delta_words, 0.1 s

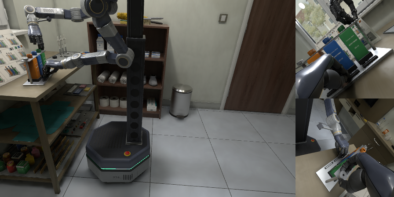R -704 271 1235, 0 100 1, 52 1 -86, 17, tips 15 30 124, 24 63 125, 6 63 125, -10 40 65, -21 39 58. L -617 409 1102, -58 82 0, 82 58 1, 0, tips 12 -48 122, 21 -49 125, 4 -52 127, -12 -47 121, -28 -49 110. Base. Camera 1199, 2 45 89, 100 -5 0

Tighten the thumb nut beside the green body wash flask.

R left 1 down 1 cw 26 close 16t503524491i498485495m499487494r500500497l501500498 L right 1 down 3 tipaway 0t504501501i500506498m500505497r500500500l500500500 B500500500
